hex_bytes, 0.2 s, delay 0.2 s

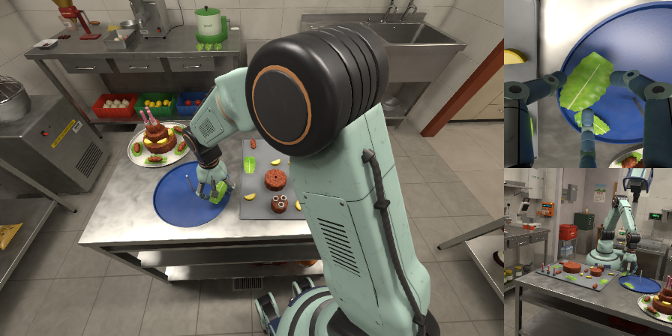R -123 582 367, 0 100 0, -96 0 28, 60, tips 0 -38 146, 33 20 146, -33 19 146. Base. Head -20 52. Camera 1497, 0 78 62, 100 0 0

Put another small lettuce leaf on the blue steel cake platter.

8078037FE7E97FF80CADF8008008008157FD80380780F800800800800800800
